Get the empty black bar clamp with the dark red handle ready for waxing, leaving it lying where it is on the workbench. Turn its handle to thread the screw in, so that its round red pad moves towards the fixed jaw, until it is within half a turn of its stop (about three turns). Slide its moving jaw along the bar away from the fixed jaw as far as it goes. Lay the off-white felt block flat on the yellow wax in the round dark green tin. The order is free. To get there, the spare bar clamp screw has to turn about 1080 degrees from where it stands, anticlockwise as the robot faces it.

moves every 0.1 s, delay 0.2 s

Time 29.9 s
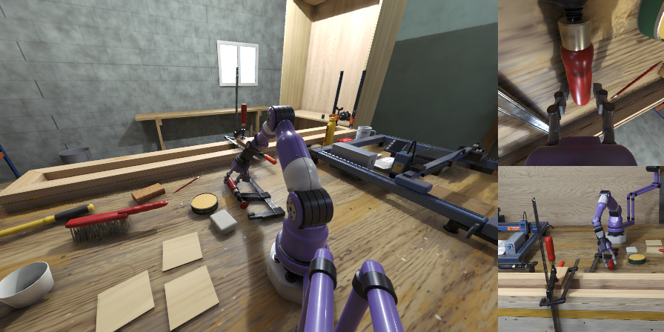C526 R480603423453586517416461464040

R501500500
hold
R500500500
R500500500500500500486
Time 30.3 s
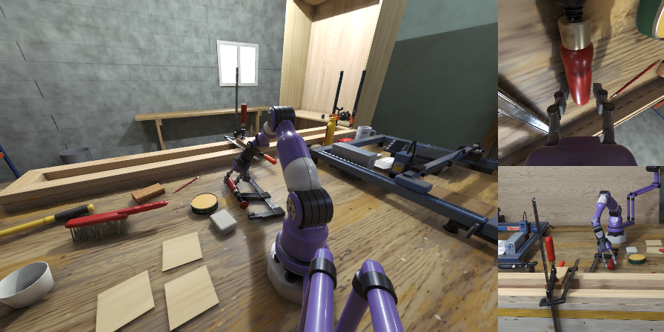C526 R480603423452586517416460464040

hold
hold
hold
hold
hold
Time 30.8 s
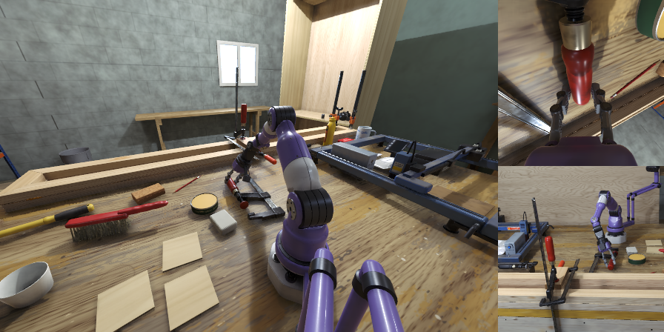C526 R480603423452586517416460464033

R499500500502500495500
R498499499506500485490
R497499499511500474500
R496499499516500464500
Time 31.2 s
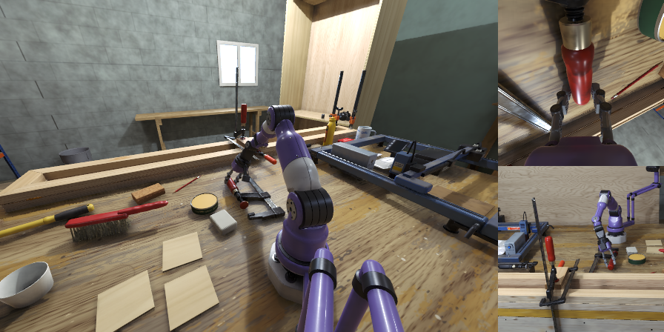C526 R480603423462590521412471462033

R496500499519500458500
R496501498520500456500
R496501498517500461500
R496502498513500469500
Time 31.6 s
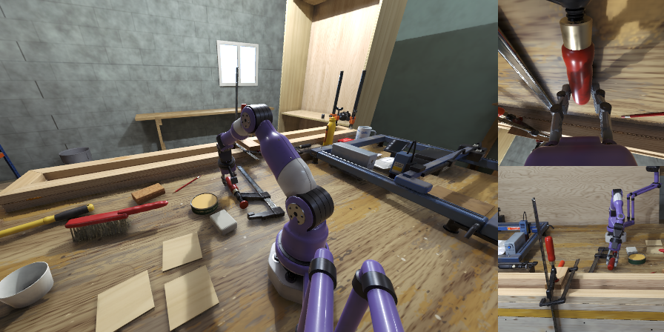C526 R479603422518588545414536463033

R497502498509500481500
R499502499504499492500
hold
R500503500
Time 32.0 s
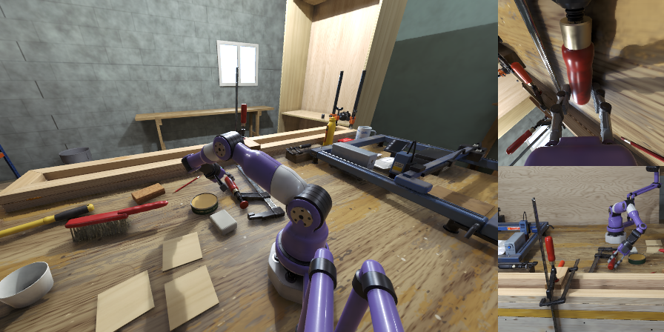C526 R477602422543571556430565471033

hold
R500503500500500499515
R500503500500500499506
hold
hold
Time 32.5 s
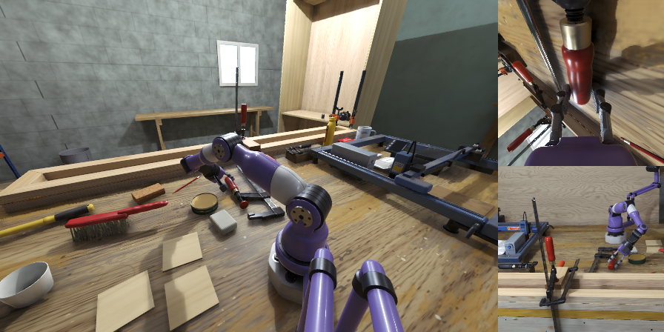C526 R477602422543571556431566471033

hold
hold
R501501501496500509500
R502501503488500526500
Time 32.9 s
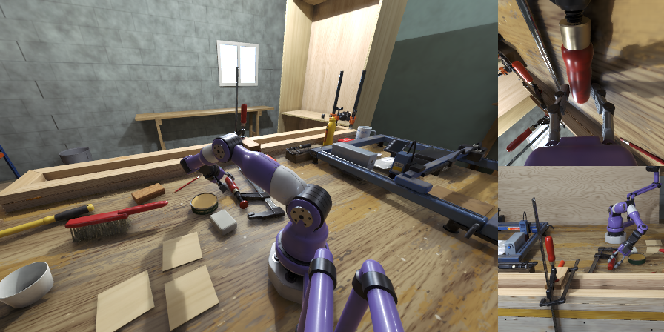C526 R477603422543571556431566471039

R503500503483500538500
R504500501481500543500
R504500500480500546500
R504500501480500547500
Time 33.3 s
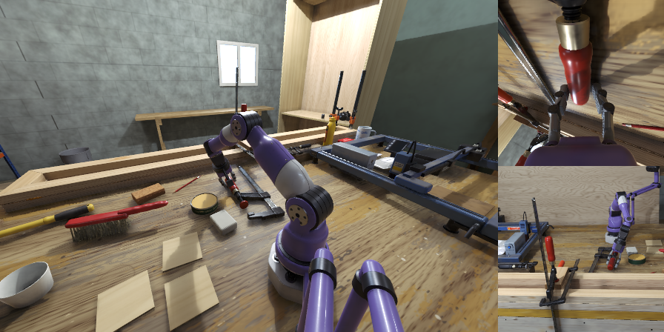C526 R478603423502592538410518461039

R504499501483500539500
R503498500491500522500
hold
hold
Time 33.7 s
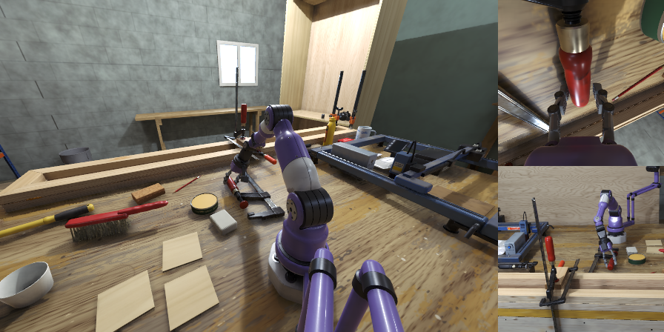C526 R480603423453587518415461464039

hold
hold
R501500501500500500487
hold
R500500500
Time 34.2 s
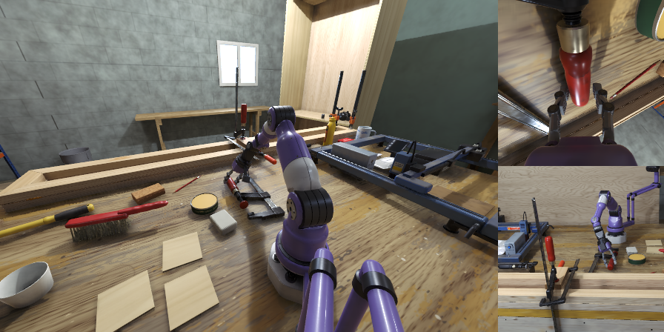C526 R480603423452586517416460464039

hold
hold
hold
R499500500501500497491
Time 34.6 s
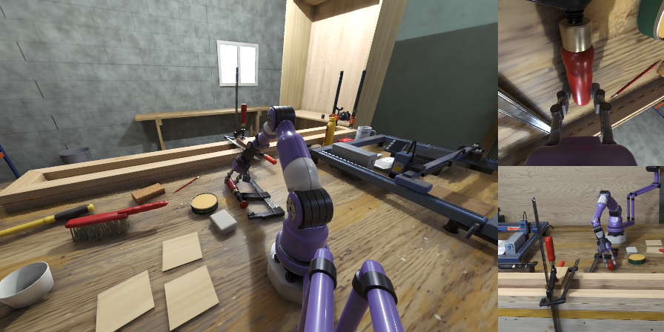C526 R480603423452586517415461464033

R498499499505500488500
R497499499510500476500
R496499498515500465500
R496500497518500458500
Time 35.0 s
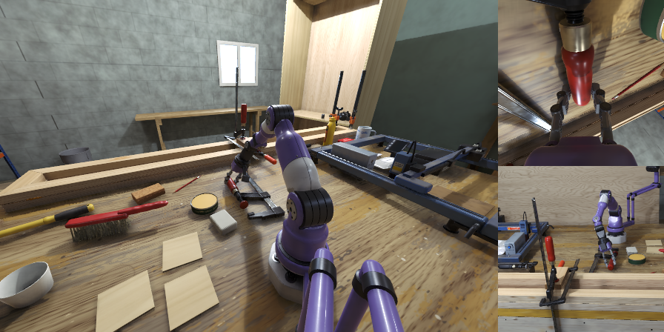C526 R480603423464591522411474462033

R496501497519500456500
R496501498518500459500
R496501498515500468500
R497502498510500478500
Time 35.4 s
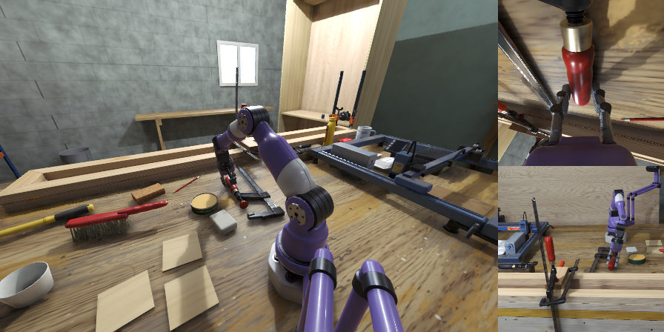C526 R478603422521586546416540463033

R499503499505500490500
hold
hold
R501503500500501499514
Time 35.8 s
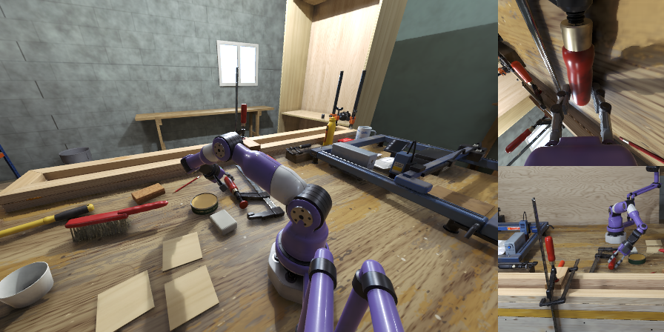C526 R477602421542571556430565470033

R501503500500501499507
hold
hold
hold
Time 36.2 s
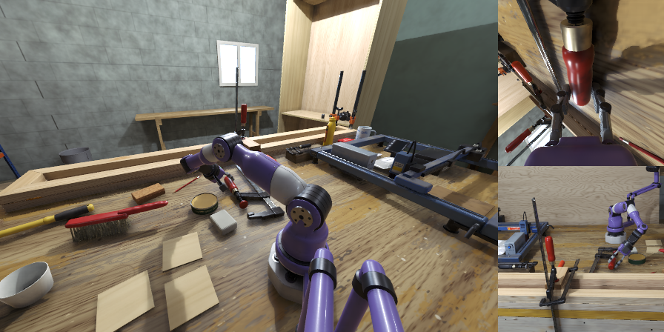C526 R477603422543571556431565470040

R501502499500500500500
hold
hold
R502501501497500506500
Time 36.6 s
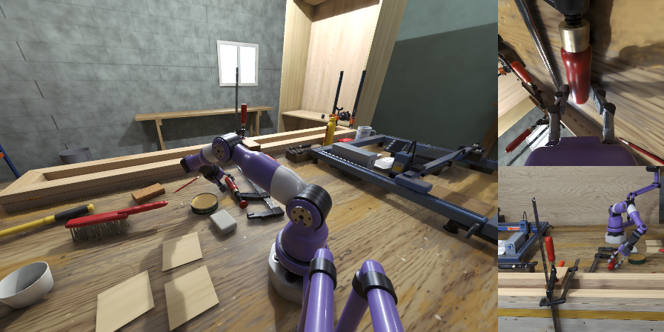C526 R477603421543571556430565470039

R503501503491500522500
R504500504485500535500
R504499501481500542500
R504499500480500545500
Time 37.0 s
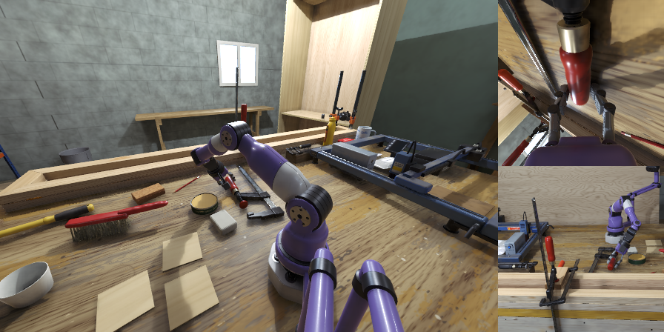C526 R478603423519587546415538464040

R504499501480500546500
R505498501482500542500
R504497500489500526500
hold
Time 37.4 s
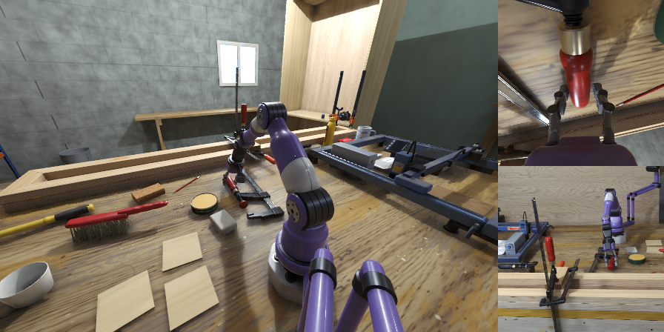C526 R480603423460589520413469463040

hold
hold
R500500500500500500486
hold
hold
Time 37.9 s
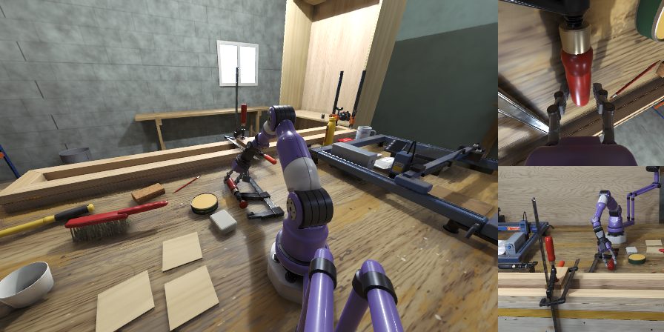C526 R480603423453586517415461464040

hold
R500500501
hold
R500500501501500498500
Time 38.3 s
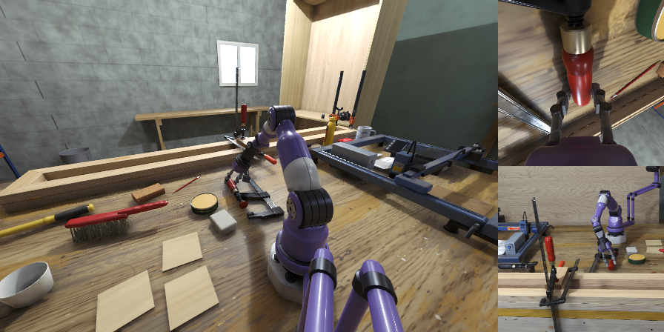C526 R480603423452586517415461464033

R499499500505500490490
R497499500509500479500
R496500499514500467500
R496500498518500459500
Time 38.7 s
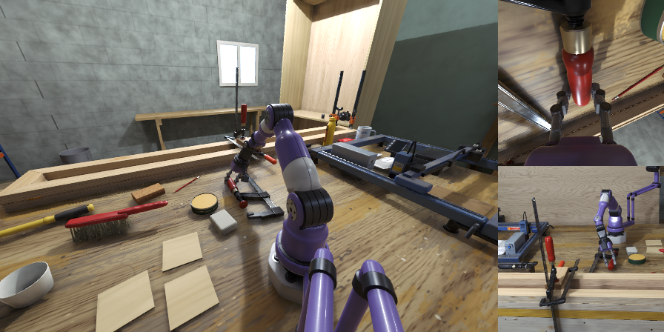C526 R480603423467592523410477462033

R496501497519499456500
R496501498518499458500
R496502498515500466500
R497502498511500476500
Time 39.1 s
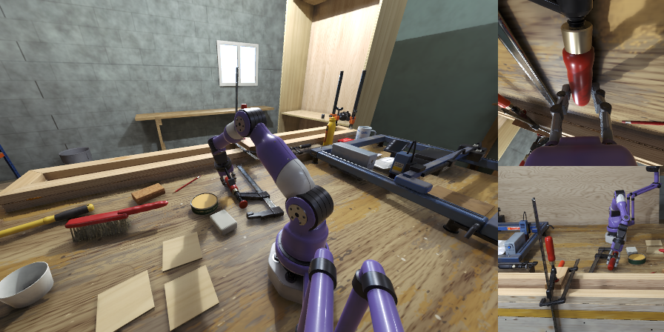C526 R478603422526584548418545465033

R499503498506500488500
hold
R501504500500500499500
hold
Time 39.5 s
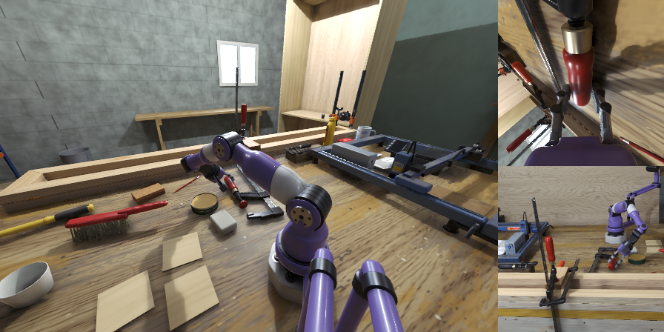C526 R477602421543571556430565470033

hold
R501504500500500500515
R501504500500500500506
hold
hold
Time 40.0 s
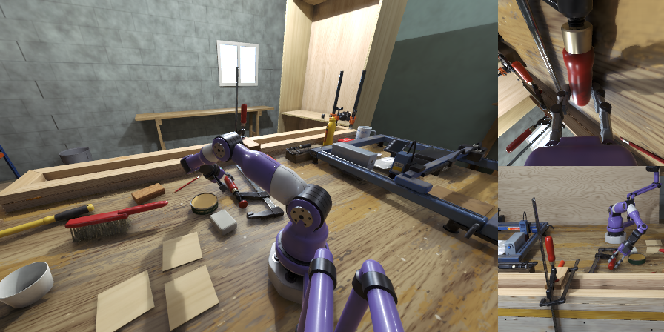C526 R477602421543571556430565470033

R501502500498500504500
R502501503491500519500
R504500504485500535500
R504499502481500543500
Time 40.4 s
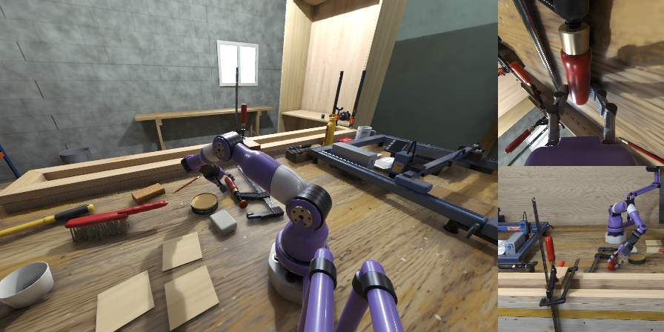C526 R477603422538575554426560468039

R504499501480500545500
R504499501480500545500
R504499501481500543500
R504499500488500527500
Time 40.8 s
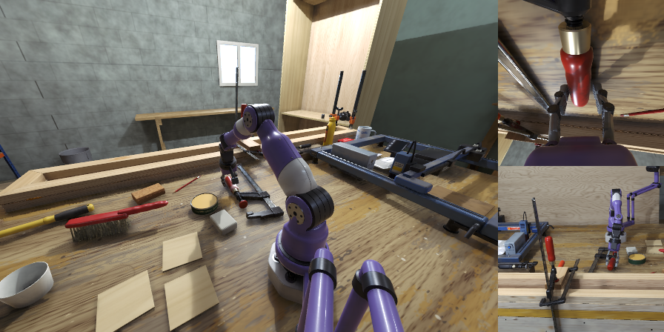C526 R479603423482594530408495461039

R502499500496500510500
hold
hold
R501500500500500500487
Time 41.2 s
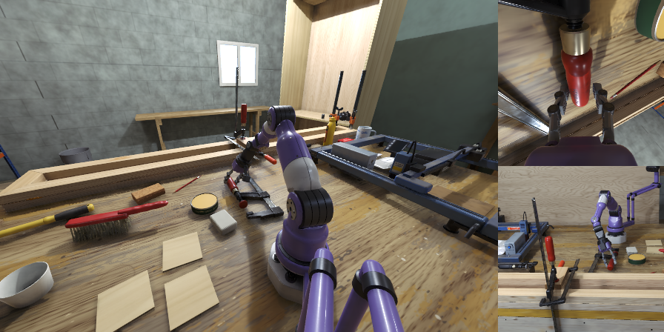C526 R480603423452586517416461464039

hold
R500500500
hold
hold
hold
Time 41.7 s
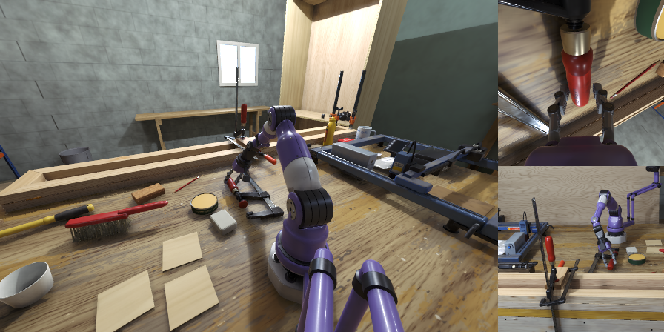C526 R480603423453586517415461464034

R499500500501500499500
R499500500504500491500
R498499499509500480490
R497500499514500468500
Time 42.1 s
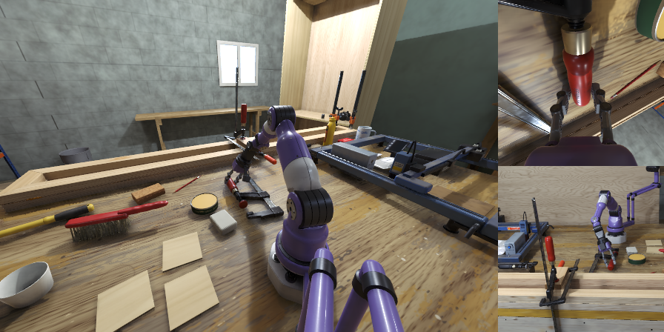C526 R480603423455587518414463463033

R495500498517500460500
R495500498519500457500
R495501498519500458500
R496502498516500465500
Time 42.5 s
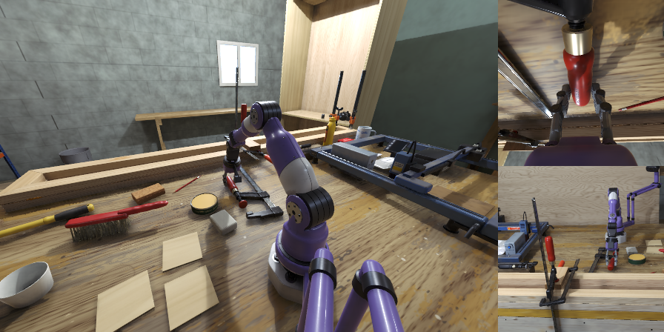C526 R479602422503593538410518461034

R496502498511500475500
R498502499506500487500
R499503499502500496500
R500503500
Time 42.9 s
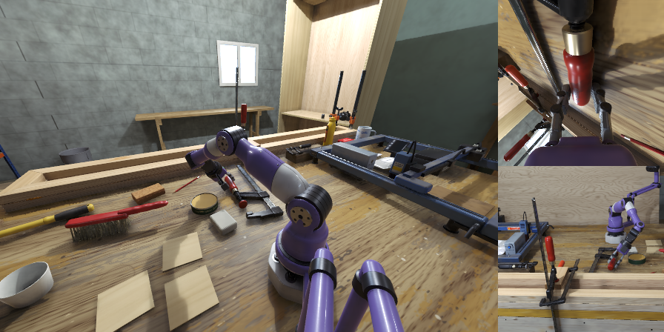C526 R477602421542572555429564470033

hold
R500503500500500500514
R500503500500500500506
hold
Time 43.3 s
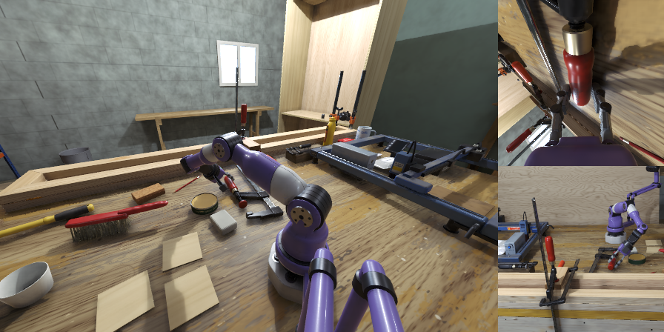C526 R477602421543571556430565470033

hold
hold
hold
R501502500499500502500
R502501502493500517500
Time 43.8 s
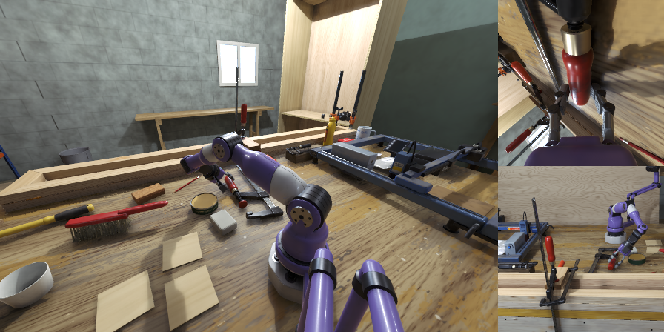C526 R477603421543571556430565470039

R504500504486500533500
R505499502482500541500
R505499500480500544500
R504499500479500546500
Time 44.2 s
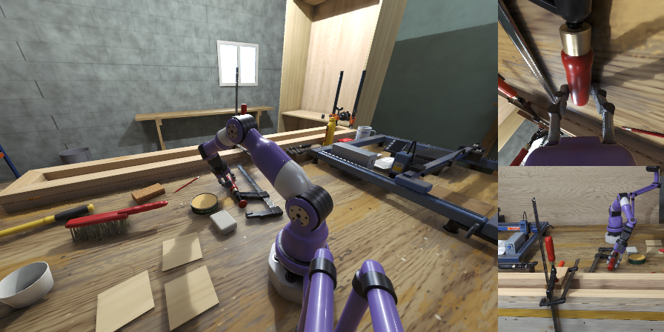C526 R478603423509590542411526462039

R504499501480500545500
R504498501487500531500
R502498501495500513500
hold
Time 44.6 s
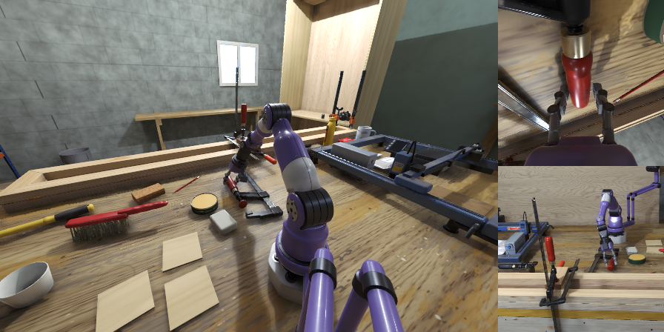C526 R480603423455587518415463464039

hold
R501501500500500500487
hold
R500500500
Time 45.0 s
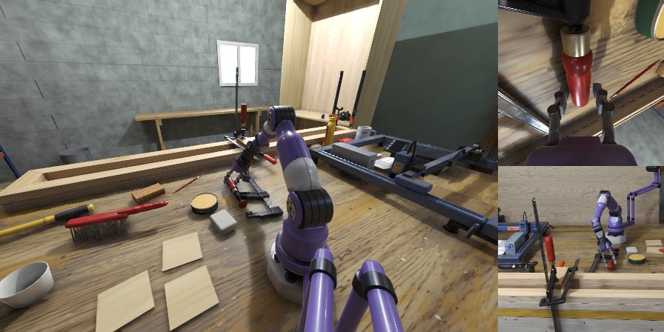C526 R480603423452586517416460464039

hold
hold
hold
hold
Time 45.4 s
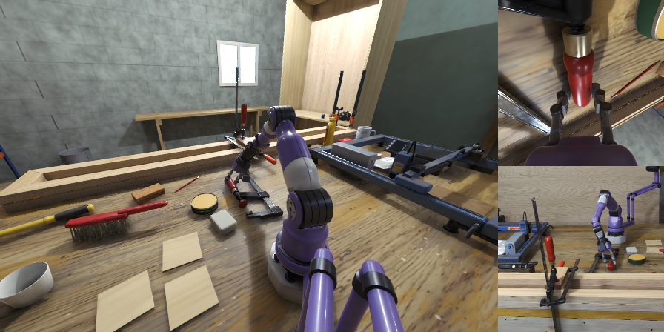C526 R480603423452586517415460464034

R499499500504500492500
R498498499508500482490
R496499498513500471500
R496500499517500462500
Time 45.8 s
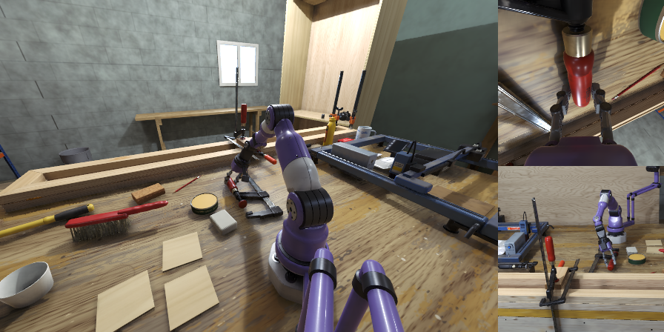C526 R480603423465591522411474462033

R496500499519500457500
R495501499519499456500
R495502498516499463500
R497502497512500473500
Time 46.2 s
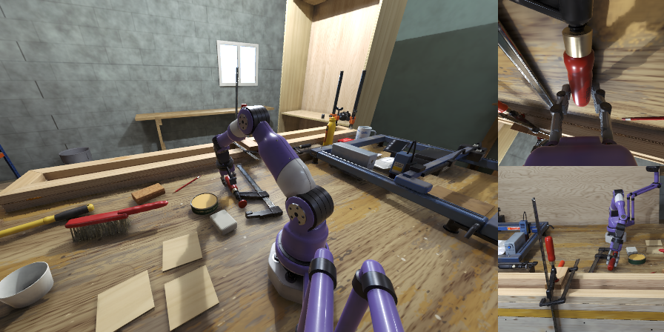C526 R478603422522586546416541464034

R499502498508500484500
R500503499
hold
hold
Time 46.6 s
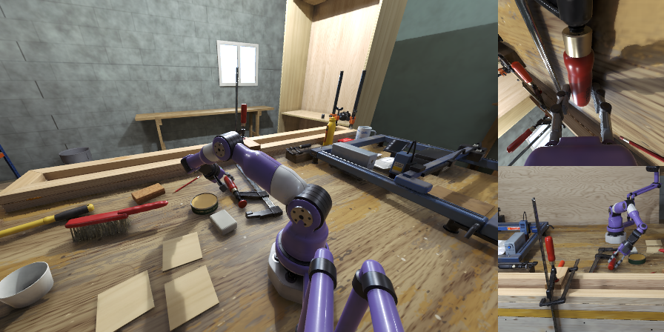C526 R477602421543571556430565471033

R501503500500500499515
R501503500500500499506
hold
hold
hold
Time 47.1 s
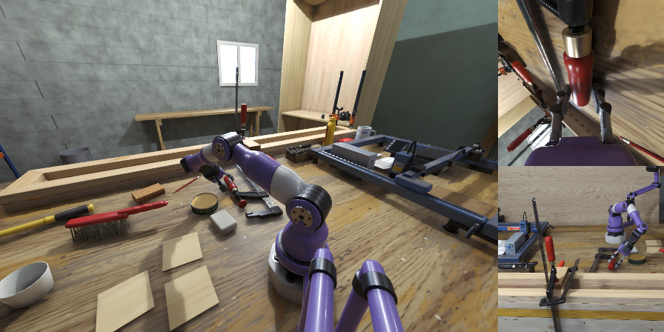C526 R477602421543571556430565471033

R501503499
R502502501497501507500
R504501503489502524500
R505500504483503539500
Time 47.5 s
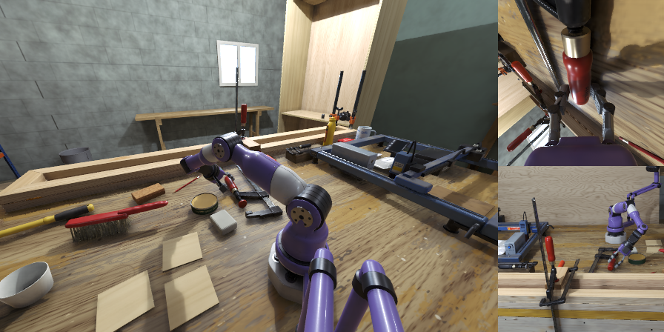C526 R477603421540573555428562470039

R504499502481502544500
R504499500481501545500
R504499500481500546500
R504499501484500542500
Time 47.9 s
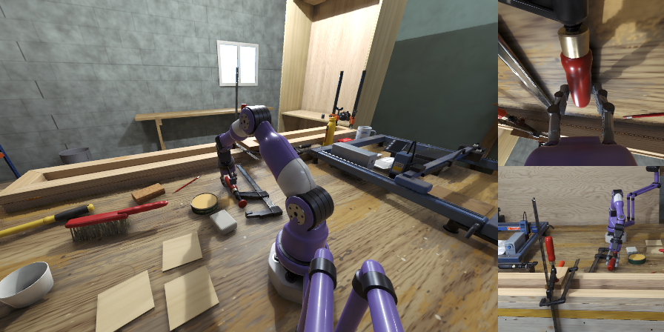C526 R479603423488594532407500464040

R504498500491500525500
hold
hold
hold
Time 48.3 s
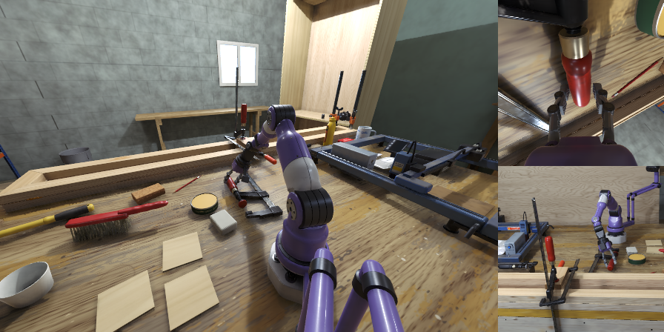C526 R480603423452586519415460467040

R500501500500500500487
hold
R500500500
hold
hold
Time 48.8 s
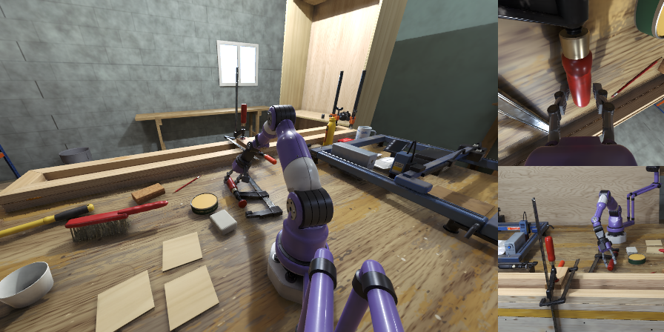C526 R480603423453586518415460467033

hold
R499499500501500498500
R499499499504500489490
R498498499509500477500
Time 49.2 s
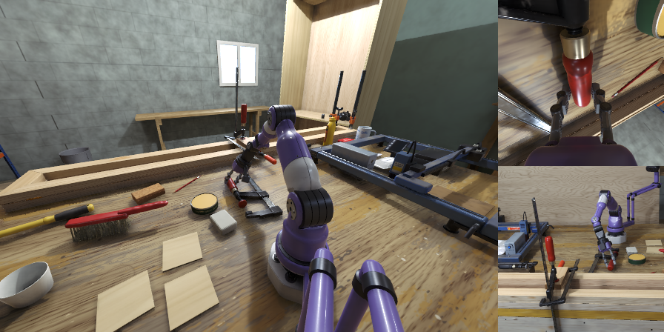C526 R480603423454587519414461466033

R497499498513500465500
R497500497516500458500
R496500496517500457500
R496501496517501459500
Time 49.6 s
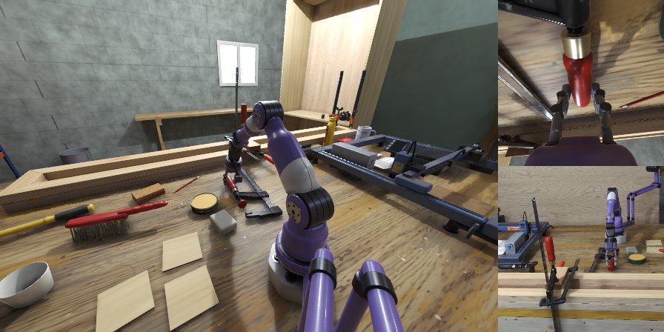C526 R479603422498593536408513463033

R497501496514501466500
R497502496510501476500
R499502497506501488500
hold
